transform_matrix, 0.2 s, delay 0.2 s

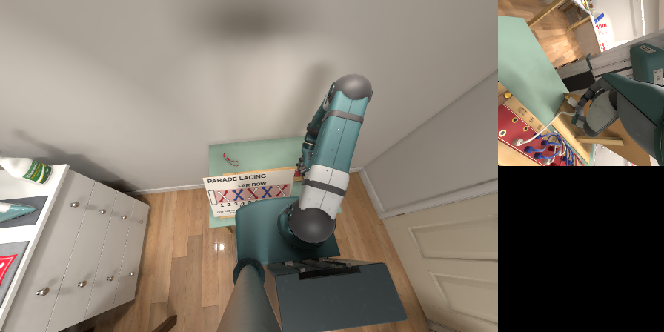R 351 -129 161, -11 41 -91, -99 -1 11, 0, tips 18 38 107, 19 52 108, 6 45 63. Base. Head -6 63. Camera 3 167 965, 45 -4 -89, -10 -100 0
matrix: -0.035 -0.993 -0.108 0.351 -0.913 -0.013 0.408 -0.129 -0.407 0.113 -0.906 0.161; gripper: 0.000; thumb: 0.018 0.038 0.107; index: 0.019 0.052 0.108; middle: 0.006 0.045 0.063
base: 0.000 0.000 0.000
head: -0.098 1.101

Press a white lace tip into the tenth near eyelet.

matrix: 0.220 -0.919 -0.328 0.351 -0.703 -0.382 0.599 -0.070 -0.676 0.099 -0.730 0.137; gripper: 0.001; thumb: 0.019 0.045 0.103; index: 0.020 0.046 0.105
